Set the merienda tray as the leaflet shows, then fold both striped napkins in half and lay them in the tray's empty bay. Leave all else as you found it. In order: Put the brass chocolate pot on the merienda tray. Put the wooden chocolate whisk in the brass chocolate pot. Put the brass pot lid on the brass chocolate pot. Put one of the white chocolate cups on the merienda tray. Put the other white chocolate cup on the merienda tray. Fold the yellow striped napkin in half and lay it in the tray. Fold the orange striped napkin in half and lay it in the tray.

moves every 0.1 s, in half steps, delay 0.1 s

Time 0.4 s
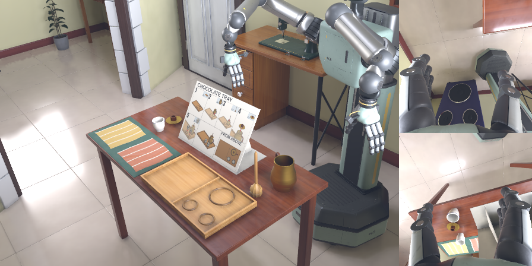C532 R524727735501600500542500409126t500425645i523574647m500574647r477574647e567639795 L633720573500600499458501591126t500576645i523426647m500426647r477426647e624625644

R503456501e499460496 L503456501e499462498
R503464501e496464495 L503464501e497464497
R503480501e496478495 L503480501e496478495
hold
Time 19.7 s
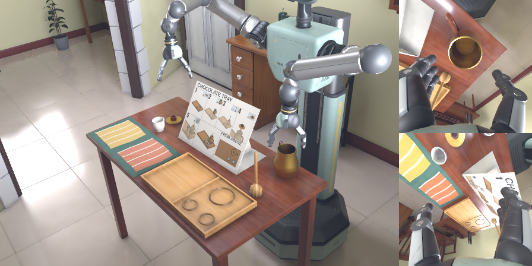C532 R455700697502598483599500512126t500425645i523574647m500574647r477574647e496628772 L570735598499600499592500461108t500564645i523438647m500438647r477438647e631637564

L507520517
L503516503
hold
hold
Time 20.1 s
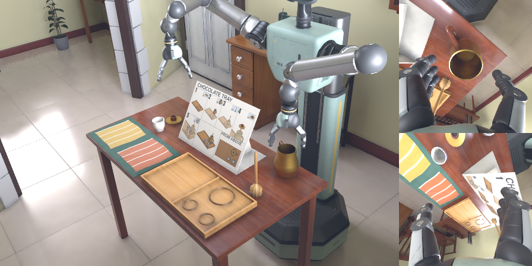C532 R455700697502598483599500512126t500425645i523574647m500574647r477574647e496628772 L571738602500600500592500461108t500564645i523438647m500438647r477438647e628637564

hold
L503512501t500499500i500501500m500501500r500501500
L502526499t500497500
L502538499t500497501
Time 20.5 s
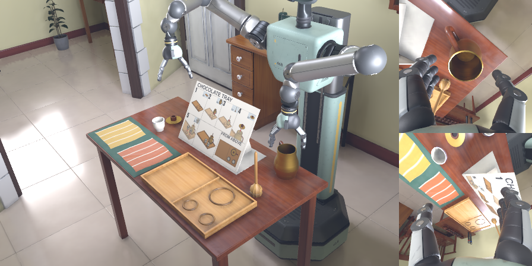C532 R455700697502598483599500512126t500425645i523574647m500574647r477574647e496628772 L571740602500600500592500461107t500563645i523438647m500438647r477438647e627637564

L502544499t500490502i500505501m500505501r500505501
L502538499t500498500i500503500m500503500r500503500
L503528501t500494501i500504501m500504501r500504501
L503514501t500484501i500509501m500509501r500509501
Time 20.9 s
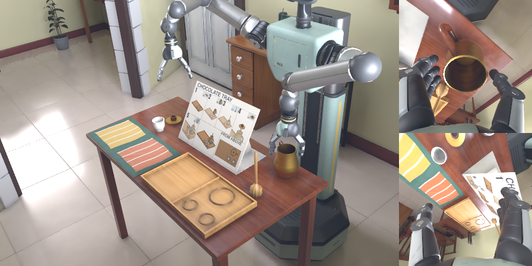C532 R455700697502598483599500512126t500425645i523574647m500574647r477574647e496628772 L571749602500600500592500461098t500558646i523442647m500442647r477442647e624642562

Lt500503500i500499500m500499500r500499500
Lt500496500i500503500m500503500r500503500
Lt500509498i500496499m500496499r500496499
Lt500504498i500499499m500499499r500499499
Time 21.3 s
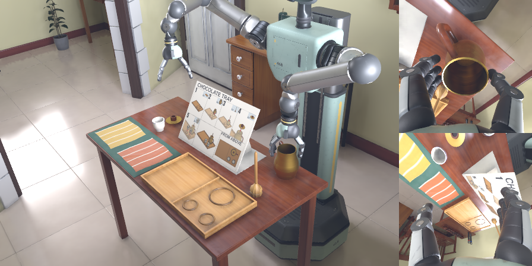C532 R455700697502598483599500512126t500425645i523574647m500574647r477574647e496628772 L571750602500600500592501461091t500554646i523445648m500445648r477445648e623644562

Lt500500499i500502499m500502499r500502499
L503500501499500498500t500494500i500506500m500506500r500506500
Lt500490500i500509500m500509500r500509500
Lt500490500i500511500m500511500r500511500
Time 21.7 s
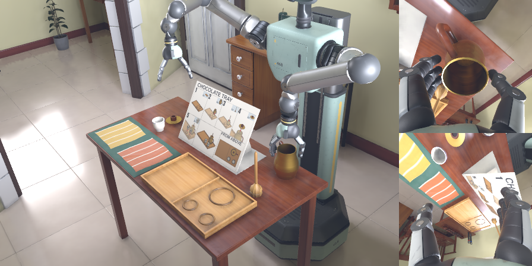C532 R455700697502598483599500512126t500425645i523574647m500574647r477574647e496628772 L571750602500600500592500461088t500553645i523448647m500448647r477448647e623644562

Li500512500m500511500r500511500
Lt500495500i500505500m500505500r500505500
L502498499t500507500i500505500m500499500r500505500
Lt500499500m500503500
Lt500484499i500509499m500511499r500509499
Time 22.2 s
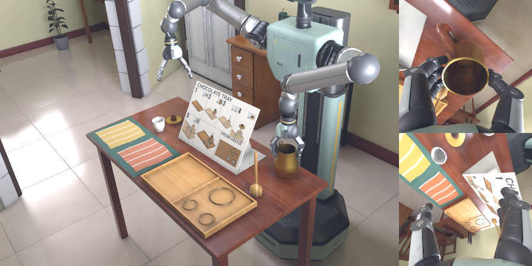C532 R455700697502598483599500512126t500425645i523574647m500574647r477574647e496628772 L571750602500600500592500461078t500549645i523459647m500453647r477459647e622643562

Lt500469495i500515498m500518498r500515498
Lt500468493i500516497m500519498r500516497
Lt500465492i500520496m500523497r500520496
Li500521496m500524497
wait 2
L498480501
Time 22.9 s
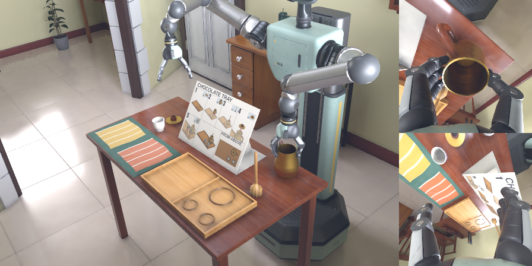C532 R455700697502598483599500512126t500425645i523574647m500574647r477574647e496628772 L571750602500600500592500461072t500545645i523462646m500456646r477462646e622644562

L494462500
L482444498
L470430495501504502500
L460430492501524502500
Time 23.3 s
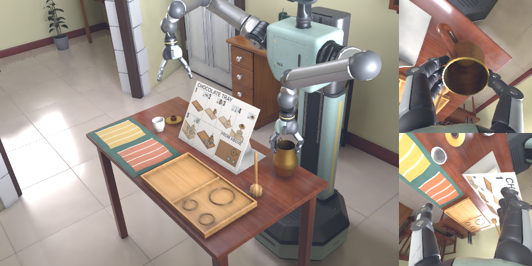C532 R455700697502598483599500512126t500425645i523574647m500574647r477574647e496628772 L569743602500600500592500461072t500545645i523462646m500456647r477462646e623640563

L460440490500544500500
L453440488501552502500
L446436489501554502500
L443432486499552503500e469458529
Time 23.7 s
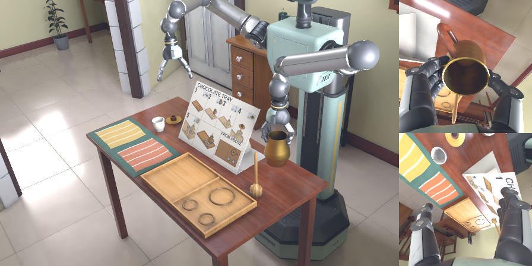C532 R455700697502598483599500512126t500425645i523574647m500574647r477574647e496628772 L561731600500600500581500441072t500545645i523462646m500456647r477462646e622633566

L438430485499552503500e464456533
L434426485499554503500e459458538
L434428485500552500500e458462540
L433424483501552502500e454462546
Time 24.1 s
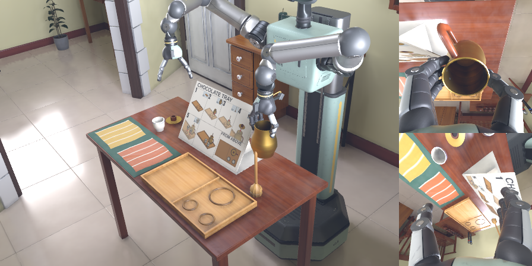C532 R455700697502598483599500512126t500425645i523574647m500574647r477574647e496628772 L545715597500600500546500411072t500545645i523462646m500456647r477462646e615624573

L435428482499552503500e454462548
L435428482499554503500e449464552
L438436483499554503500e446470555
L443450481499552503500e448478553
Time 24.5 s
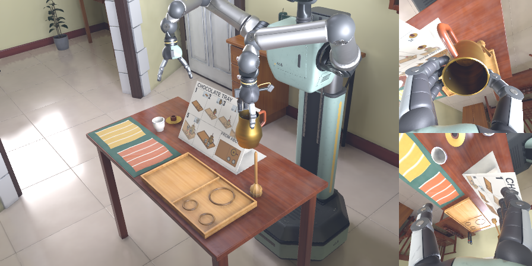C532 R455700697502598483599500512126t500425645i523574647m500574647r477574647e496628772 L530699593500600500507500400072t500545645i523462646m500456647r477462646e605615584

L446462478499554503500e447484551
L453480473499554503500
L459496471496554501500
L462512470496554501500
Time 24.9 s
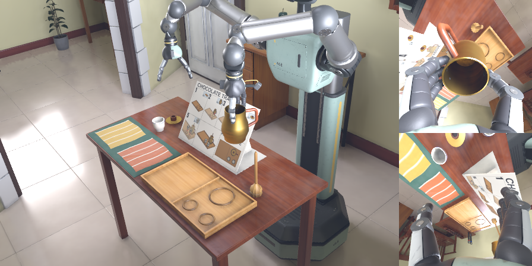C532 R455700697502598483599500512126t500425645i523574647m500574647r477574647e496628772 L517692589500600501467501405072t500545645i523462646m500456647r477462646e595612594

L467526470499552503500e455530507
L474546467501552502500e460542490
L479560463498552501500e461548483
L483572462498552501500e465558475
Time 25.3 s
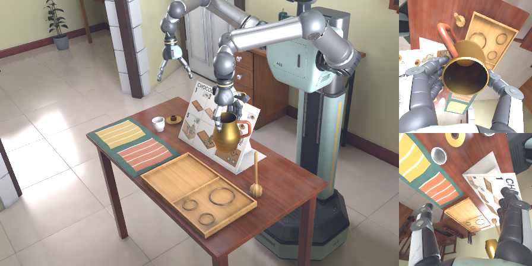C532 R455700697502598482599500512126t500425645i523574647m500574647r477574647e496628772 L509696583500600500436500423072t500545645i523462646m500456647r477462646e586617596

L486578465499552503500e468566472
L491578465498552501500e471566475
L492572469498552501500e471562481
L494568474498550501500e475556486
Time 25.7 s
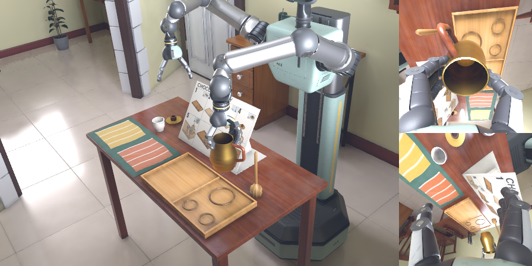C532 R455700697502598483599500512126t500425645i523574647m500574647r477574647e496628772 L504715574500600500409500459072t500545645i523462646m500456647r477462646e579630590

L495566476498544501500e477556490
L494568479501528502500e477556492
L495570483500514500500e480560493
L499556487498506501500e483552494
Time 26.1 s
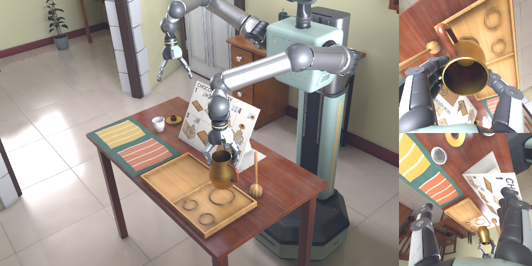C532 R455700697502598482599500512126t500425645i523574647m500574647r477574647e496628772 L502731569500600500401500489072t500545645i523462646m500456647r477462646e575642587

L502536495498504501500
L506516500
hold
hold
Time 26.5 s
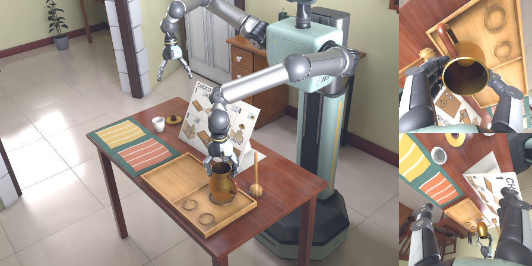C532 R455700697502598483599500512126t500425645i523574647m500574647r477574647e496628772 L501741567500600500400500493072t500545645i523462646m500456647r477462646e573649586

hold
hold
hold
L504496500
hold
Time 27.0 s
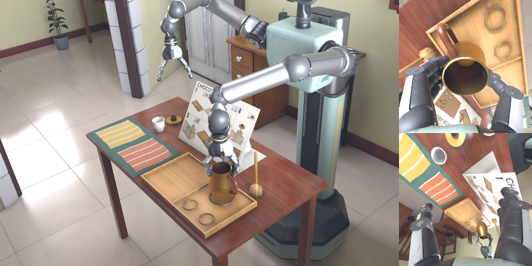C532 R455700697502598483599500512126t500425645i523574647m500574647r477574647e496628772 L501741567500600500400500493072t500545645i523462646m500456647r477462646e573649585

hold
L500502511498500501500
L496510519496500500500
L498514516
L499514509
